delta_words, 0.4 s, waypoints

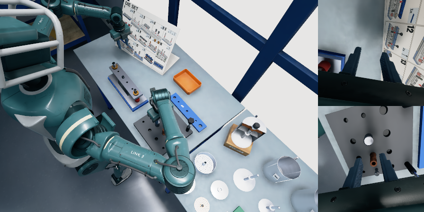R 10 819 371, 0 100 1, 80 -1 59, 34. L -218 840 884, 0 100 0, 80 0 60, 40. Base. Camera 1808, 0 88 48, 100 -1 0

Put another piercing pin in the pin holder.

R right 61 down 51 near 80 tipaway 0 B500500500
